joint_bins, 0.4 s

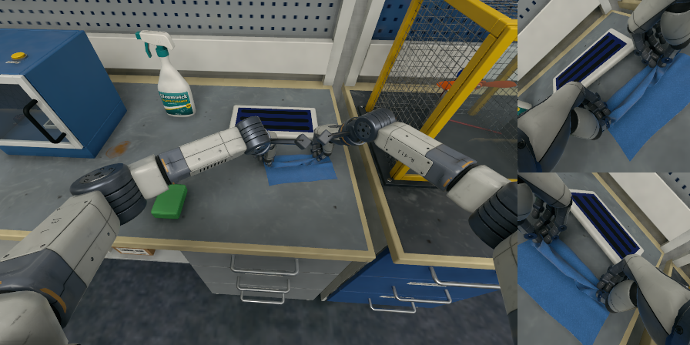R joints 66 37 -76 69 -110 46 -170, 587 -145 837, -2 6 -100, 92 40 1, 1, tips 16 41 122, 21 57 125, 4 59 125, -12 56 122, -28 58 109. L joints 63 17 -75 78 34 -66 59, 555 0 837, 0 -7 -100, -100 9 0, 0, tips 15 -43 122, 21 -57 125, 4 -57 124, -12 -56 121, -28 -58 109. Torso joints 554. Camera 115 5 1339, 62 4 -78, 6 -100 0

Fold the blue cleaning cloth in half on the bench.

128 129 128 129 128 127 127 37 128 125 129 128 130 128 128 130 128 128 129 128 128 129 128 127 128 128 129 126 128 130 41 127 133 129 128 125 128 128 126 128 128 126 128 128 126 128 128
